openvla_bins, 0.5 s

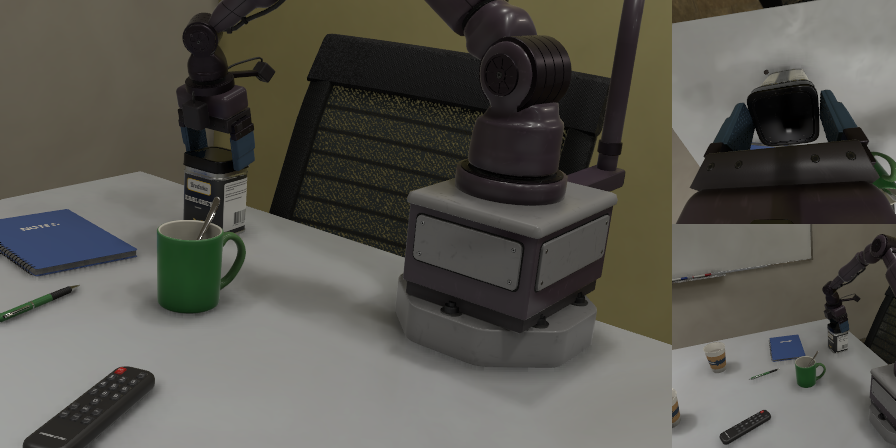R -172 -107 1448, 7 86 51, 82 24 -52, 81. Camera 479, 7 -95 -31

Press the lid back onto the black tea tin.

127 137 131 128 128 128 193
